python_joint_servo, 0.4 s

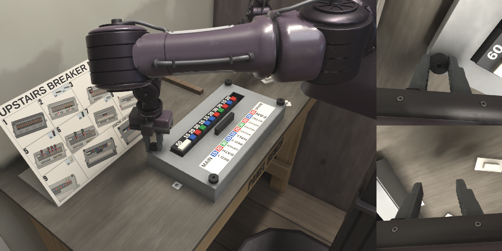R joints 70 64 -93 99 -70 -12 140, 429 -327 918, 0 0 -100, -29 -96 0, 46. L joints 86 38 -117 93 -60 -4 -101, 472 196 902, 0 0 -100, -91 -42 0, 24. Torso joints 852. Base. Camera -24 693 1572, 45 -61 -65, -81 -59 -1
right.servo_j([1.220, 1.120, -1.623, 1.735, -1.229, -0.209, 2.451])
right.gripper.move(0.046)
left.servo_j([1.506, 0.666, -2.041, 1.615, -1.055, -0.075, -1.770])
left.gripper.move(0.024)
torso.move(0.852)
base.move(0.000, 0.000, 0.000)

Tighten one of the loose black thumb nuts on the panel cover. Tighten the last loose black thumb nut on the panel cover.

right.servo_j([1.127, 1.289, -1.626, 1.684, -1.100, -0.177, 2.364])
left.servo_j([1.506, 0.665, -2.042, 1.615, -1.056, -0.072, -1.772])
left.gripper.move(0.000)
